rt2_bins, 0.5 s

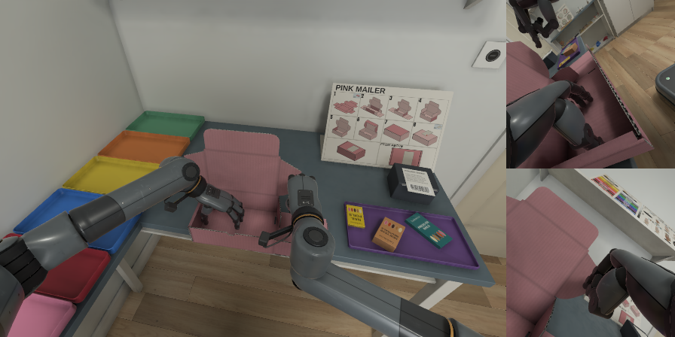R 583 -27 939, 70 5 -72, 71 5 70, 0, tips 24 44 81, 23 47 124, 6 44 75, -13 40 67. L 555 173 798, 1 -1 -100, -10 100 -1, 80, tips 16 3 124, 28 -94 125, 6 -93 124, -17 -95 121. Base. Head 9 41. Camera 129 11 1403, 75 11 -66, 15 -99 0

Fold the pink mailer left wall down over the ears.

0 131 127 128 128 127 129 255 128 128 128 128 128 128 128 128 128 128 128 128 128 128 127 128 128 128 43 129 127 128 128 128 128 128 126 129 128 128 128 128 128 128 128 128
